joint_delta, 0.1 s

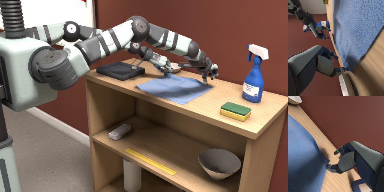R joints 116 12 -29 58 -31 2 4, 722 -392 918, 31 0 -95, 95 0 31, 25, tips 13 13 104, 13 65 106, 6 36 63, -8 33 56. L joints 104 -19 33 38 -1 -11 -85, 702 -164 918, 69 -2 -72, -10 99 -12, 20, tips 12 -17 104, 13 -62 105, 5 -37 62, -8 -34 55. Torso joints 653. Camera -395 -964 1361, 70 60 -39, 65 -76 1

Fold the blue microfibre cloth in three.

R520497494511495490499504t501498500i500503500m500500500r500500500 L535511507544502510510501t500501500i500500500r500500499
